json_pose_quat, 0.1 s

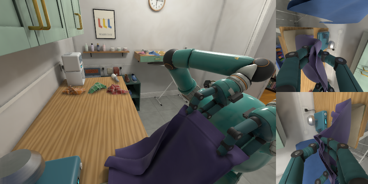R 430 49 1211, 83 -18 -53, -52 12 -85, 0, tips 0 -11 145, 12 3 147, -12 4 146. L 460 167 1194, 83 -19 -53, 51 -12 85, 0, tips 0 -6 141, 12 -22 146, -12 -21 145. Base. Camera 728 252 1433, -42 -79 -44, -89 45 3
{"right": {"position": [0.430, 0.049, 1.211], "rotation": [0.305, -0.547, 0.684, -0.374], "gripper": 0.000, "thumb": [0.000, -0.011, 0.145], "index": [0.012, 0.003, 0.147], "middle": [-0.012, 0.004, 0.146]}, "left": {"position": [0.460, 0.167, 1.194], "rotation": [0.380, 0.682, 0.546, 0.304], "gripper": 0.000, "thumb": [0.000, -0.006, 0.141], "index": [0.012, -0.022, 0.146], "middle": [-0.012, -0.021, 0.145]}, "base": [0.000, 0.000, 0.000]}

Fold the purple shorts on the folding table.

{"right": {"position": [0.421, 0.051, 1.208], "rotation": [0.304, -0.548, 0.685, -0.373], "thumb": [0.000, 0.017, 0.129], "index": [0.012, -0.019, 0.134], "middle": [-0.012, -0.017, 0.134]}, "left": {"position": [0.451, 0.169, 1.190], "rotation": [0.376, 0.684, 0.548, 0.299], "thumb": [0.000, -0.024, 0.128], "index": [0.012, -0.002, 0.139], "middle": [-0.012, -0.004, 0.139]}}
